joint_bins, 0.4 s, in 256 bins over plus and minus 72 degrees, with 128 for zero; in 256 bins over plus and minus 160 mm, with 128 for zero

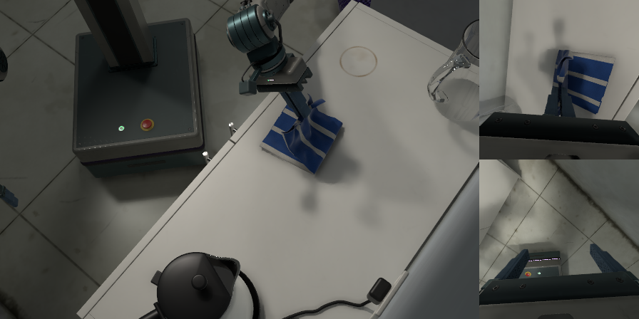R joints 24 0 88 0 -112 0, 599 -240 699, 0 0 -100, 0 -100 0, 110. L joints 19 40 113 17 -105 -31, 570 509 893, 41 40 -82, -44 -70 -56, 4. Torso joints 660. Camera 1101 413 1839, -42 -4 -91, 10 99 -9

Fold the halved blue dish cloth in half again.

128 128 128 128 128 128 255 121 124 132 120 133 130 0 128
